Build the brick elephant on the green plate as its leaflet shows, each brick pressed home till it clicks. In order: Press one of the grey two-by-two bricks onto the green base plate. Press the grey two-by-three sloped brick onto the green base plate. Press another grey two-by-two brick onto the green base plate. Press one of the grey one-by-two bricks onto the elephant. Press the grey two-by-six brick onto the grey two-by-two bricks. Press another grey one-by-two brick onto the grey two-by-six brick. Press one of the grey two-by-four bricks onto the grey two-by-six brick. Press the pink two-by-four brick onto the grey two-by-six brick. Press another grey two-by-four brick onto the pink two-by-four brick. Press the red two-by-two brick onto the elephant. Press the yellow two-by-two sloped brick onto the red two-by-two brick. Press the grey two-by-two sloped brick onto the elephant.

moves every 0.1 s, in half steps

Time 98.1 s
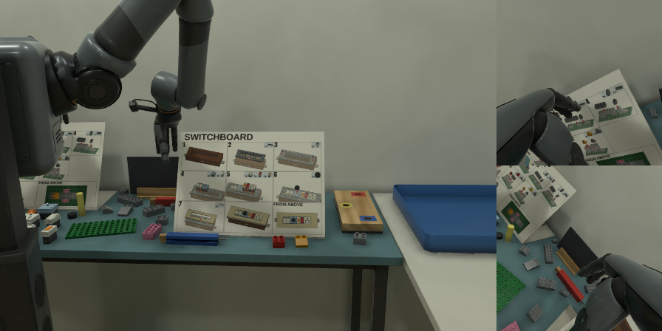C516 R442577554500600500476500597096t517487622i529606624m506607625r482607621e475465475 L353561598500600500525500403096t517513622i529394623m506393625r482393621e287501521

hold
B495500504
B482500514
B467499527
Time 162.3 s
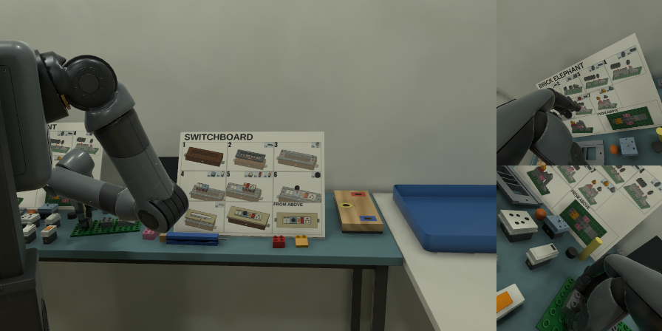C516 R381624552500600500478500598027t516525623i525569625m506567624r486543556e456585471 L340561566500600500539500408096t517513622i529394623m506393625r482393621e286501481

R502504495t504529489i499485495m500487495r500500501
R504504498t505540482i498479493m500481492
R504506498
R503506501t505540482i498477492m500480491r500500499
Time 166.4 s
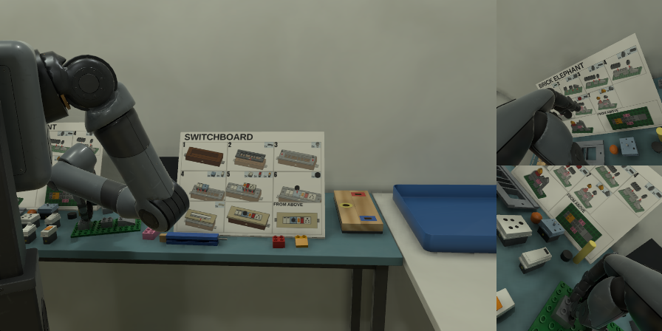C516 R382621554500600500478499597000t517541622i524553623m506550621r487540564e456584472 L340561566500600500539500408096t517513622i529394623m506393625r482393621e286501481

R502522495t501504499m500501502r500501499
R502524495i500498499m500500501
R502524495t501506498i500497499
R501526497
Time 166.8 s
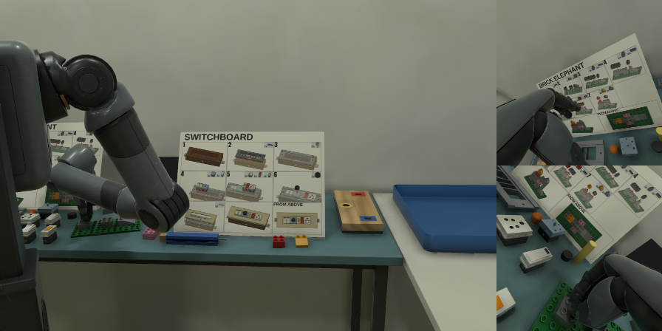C516 R382621554499600501477499597000t517541622i524553623m506549620r487541563e456584471 L340561566500600500539500408096t517513622i529394623m506393625r482393621e286501481

R500526496t501507497i500496498m500499501r500500499
R498526492t501508497
R501526488t501509497i500495498m500499501r500500499
R503526489t501510497m500499501
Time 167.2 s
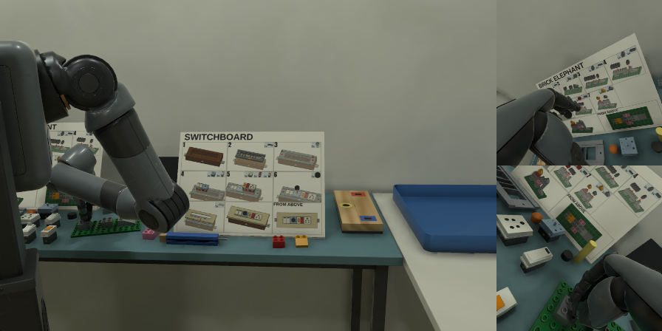C516 R382621553499600501478499597000t517542621i524553623m506549620r487541562e456585471 L340561566500600500539500408096t517513622i529394623m506393625r482393621e286501481

R507526492t502510496i499494498m500498501r500500499
R507526496t502511496i499493498
R504526498
R501526497t502513495i499492497m500498500r500500499
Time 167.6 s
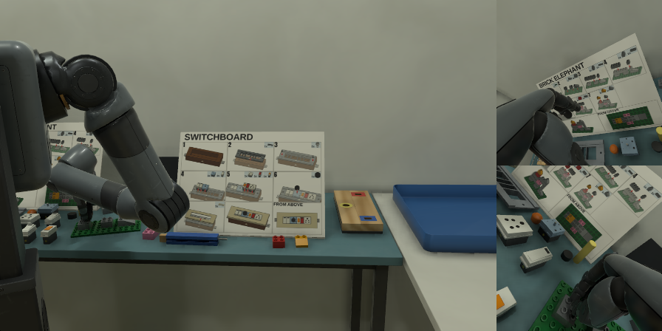C516 R382621553499600501478498597000t517542621i524553624m506547621r487541561e457584471 L340560566500600500539500408096t517513622i529394623m506393625r482393621e286501481

R501526497t502515494i499491497m500497499
R501526497496500497500
Rt502517493i499490496m500496499
hold
R501524497t502518492i499490496m500496498
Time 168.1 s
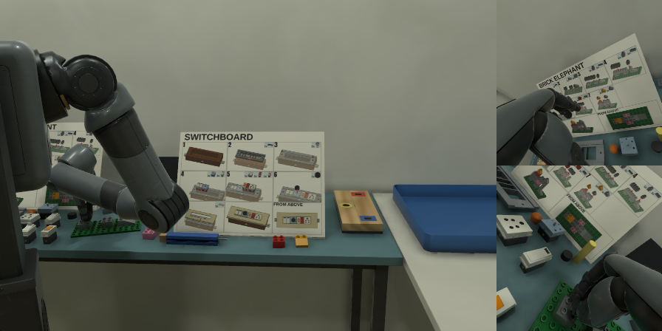C516 R382621554499600501478499597000t517542622i524552624m506547621r487541561e456585471 L340560566500600500539500408096t517513622i529394623m506393625r482393621e286501481

R501512497t502511495i500495497m500501500r500500501
R500500500t500498500i500505500m500510503r500499504
R500496500t500488502i501511501m500516504r500499506
R500494500t499487502i501510501
